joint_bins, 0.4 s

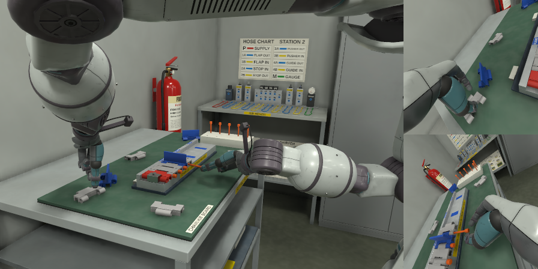R joints 13 9 -53 111 -51 -81 154, 541 80 56, 83 40 -40, 32 -91 -24, 12, tips 21 35 153, 23 81 155, 9 54 89. L joints 94 65 -113 95 58 -28 39, 699 408 62, 0 0 -100, -98 22 0, 21, tips 21 -29 153, 23 -86 155, 8 -54 93. Torso joints 552. Base. Camera -131 793 424, 68 -69 -25, -71 -71 2

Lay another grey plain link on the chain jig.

127 129 127 129 128 128 129 26 128 128 128 128 128 128 128 128 130 128 128 128 127 129 128 128 43 128 128 128 128 128 128 128 128 128 128 128 128 128
